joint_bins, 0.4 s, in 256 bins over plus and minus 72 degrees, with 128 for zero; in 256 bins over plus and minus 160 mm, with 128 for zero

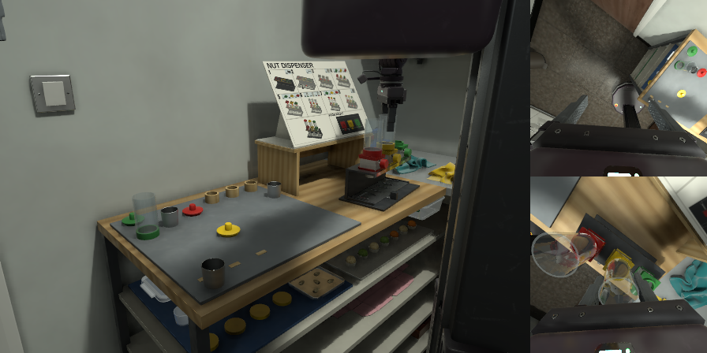R joints 59 125 -106 86 -49 20 37, 52 -694 226, 0 0 -100, 32 -95 0, 54. L joints 127 34 -119 91 -84 30 141, 520 202 458, 0 0 -100, 0 -100 0, 110. Torso joints 940. Base. Camera 27 487 411, 33 -90 -30, -94 -34 -1

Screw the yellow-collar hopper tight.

146 130 126 125 113 119 199 117 128 128 128 128 128 128 128 255 128 128 128 128
